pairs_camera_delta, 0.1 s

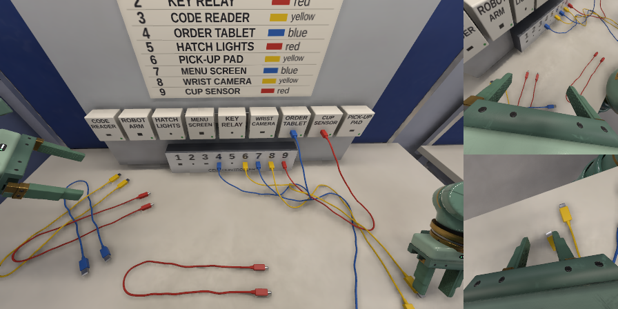R 445 294 381, -3 97 25, -100 -5 5, 46. L -334 41 369, 55 33 77, 50 60 -62, 110. Base. Head -3 44. Camera 502, 0 -72 -70

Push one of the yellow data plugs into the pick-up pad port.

R: position x=-1 y=-3 z=-1 | L: position x=+0 y=+0 z=+0 | base forward=+0 left=+0 turn_left=+0.0
